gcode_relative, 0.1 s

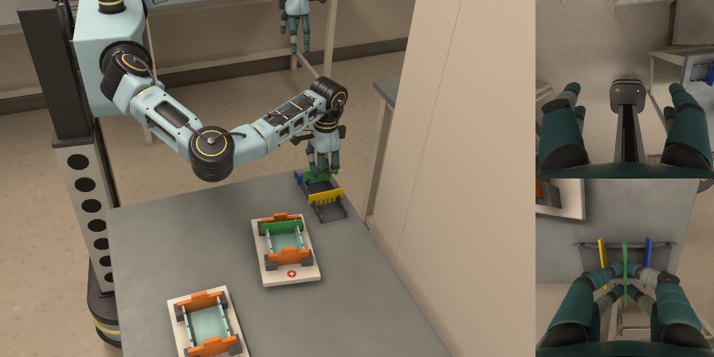R 516 -343 93, 0 0 -100, -10 100 0, 0, tips 19 -7 130, 19 8 131, -19 8 131, -19 -7 131. L 538 38 272, 0 0 -100, 0 -100 0, 112, tips 19 66 131, 19 -66 131, -19 -66 131, -19 66 131. Base. Camera 164 -1292 921, 17 74 -65, 98 -22 0

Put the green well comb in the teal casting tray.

T1 G91 G1 X-9.2 Y-8.9 Z11.9 A0.0 B-0.1 C0.2 S0.0
